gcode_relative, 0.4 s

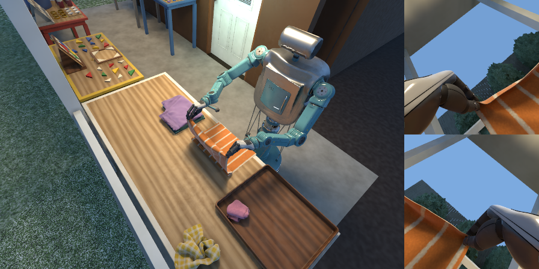R 715 -170 1046, 80 12 -59, 58 8 81, 0, tips 14 37 125, 17 49 125, 4 47 126. L 700 170 1049, 80 -12 -58, -58 9 -81, 0, tips 13 -38 126, 19 -50 125, 4 -48 126. Base. Camera 1215 565 1970, -41 -49 -77, -80 60 4

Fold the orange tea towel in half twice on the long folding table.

T1 G91 G1 X-12.8 Y-1.7 Z-30.3 A-0.8 B2.5 C0.1 S0.0
T2 G91 G1 X-11.4 Y-1.1 Z-31.2 A0.5 B2.5 C0.0 S0.0
